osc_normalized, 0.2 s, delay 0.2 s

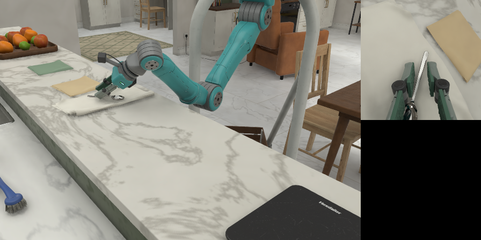R 828 -548 1080, -17 -78 -60, -87 -16 46, 19. Camera 1837 -178 1479, -89 -9 -44, -10 100 0

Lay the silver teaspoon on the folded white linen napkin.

[0.009, 0.048, 0.100, -0.001, -0.059, 0.001, 0.50]
